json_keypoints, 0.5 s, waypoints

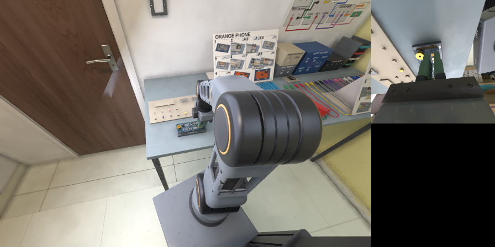R 337 -124 53, 0 0 -100, -97 24 0, 9. Base. Head -27 51. Camera 8 131 545, 56 -29 -77, -46 -89 0
{"arm": {"points": [336.9, -124.1, 172.5, 351.1, -128.0, 52.6, 323.3, -121.0, 52.5]}, "base": [0.0, 0.0, 0.000], "head": [-0.478, 0.882]}

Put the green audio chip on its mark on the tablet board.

{"arm": {"points": [335.6, -123.2, 168.2, 350.0, -127.0, 48.2, 322.3, -119.5, 48.1]}, "head": [-0.476, 0.880]}
